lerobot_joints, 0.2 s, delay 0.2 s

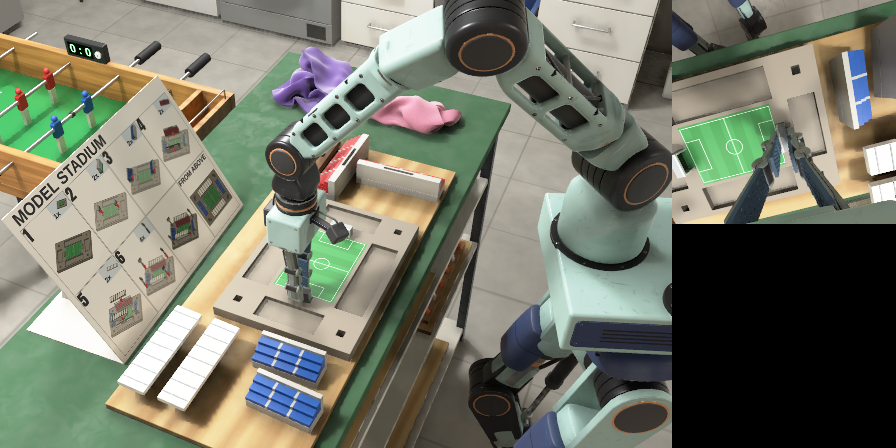R joints -26 40 -31 109 33 40 -5, 501 18 58, 1 2 -100, 34 94 2, 12. Torso joints 405. Base. Camera 379 912 1016, 5 -74 -67, -100 -7 0
{"j1.pos": -25.8, "j2.pos": 39.6, "j3.pos": -30.7, "j4.pos": 109.0, "j5.pos": 32.6, "j6.pos": 39.6, "j7.pos": -4.9, "grip.pos": 9, "t1.pos": 404.7, "forward.pos": 0.0, "left.pos": 0.0, "turn_left.pos": 0.0}

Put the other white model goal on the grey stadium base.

{"j1.pos": -25.6, "j2.pos": 39.7, "j3.pos": -30.4, "j4.pos": 109.2, "j5.pos": 32.9, "j6.pos": 39.0, "j7.pos": -5.2, "grip.pos": 5, "t1.pos": 404.6, "forward.pos": 0.0, "left.pos": -0.1, "turn_left.pos": 0.0}
